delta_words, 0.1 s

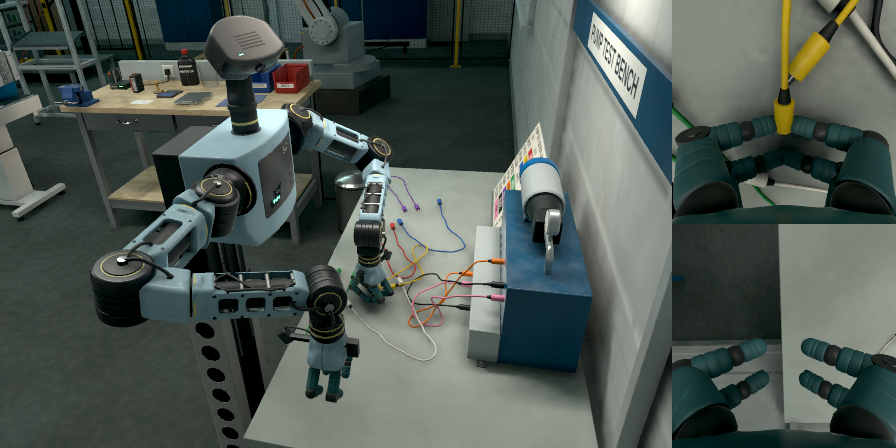R -52 733 673, 0 100 0, 27 0 96, 29, tips 19 -22 109, 19 23 109, -19 23 109, -19 -23 109. L 40 921 1157, 1 100 1, 74 0 -67, 8, tips 19 12 107, 19 -12 107, -19 -5 107, -19 5 107. Base. Camera 917, -3 50 87, 100 6 0

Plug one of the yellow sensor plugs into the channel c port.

R right 0 open 1t500500499i500500500m500500500r500500500 L left 7 down 3 near 9 ccw 2 close 8t500488490i500518483m500516483r500484483 B500500500
